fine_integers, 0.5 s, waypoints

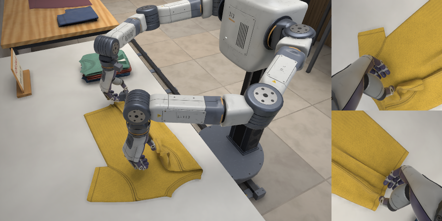R 621 -76 61, -56 -5 -83, 82 7 -56, 30, tips 15 24 124, 21 69 125, 4 69 125, -13 69 122, -28 71 109. L 639 255 62, -56 -4 -83, -82 -7 56, 30, tips 15 -24 124, 21 -69 125, 4 -69 125, -12 -70 122, -28 -72 110. Base. Camera 795 717 685, -32 -67 -67, -90 43 0
62133,-7595,6116,-18113,-19646,6070,2999,1527,2409,12412,2104,6903,12511,357,6912,12549,-1269,6895,12199,-2780,7139,10885,63928,25522,6201,19464,-17957,-5558,2997,1516,-2433,12427,2076,-6945,12507,423,-6914,12547,-1236,-6975,12162,-2750,-7197,10966,0,0,0

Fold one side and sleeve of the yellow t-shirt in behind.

60514,-6966,7011,-19436,-21084,3935,1863,1530,2831,12415,2102,6600,12514,458,6343,12526,-1271,6173,12202,-2787,6368,10887,60472,24953,7500,20939,-19323,-3627,1881,1527,-2761,12428,2078,-6501,12512,425,-6305,12553,-1235,-6206,12165,-2756,-6368,10966,6,0,0
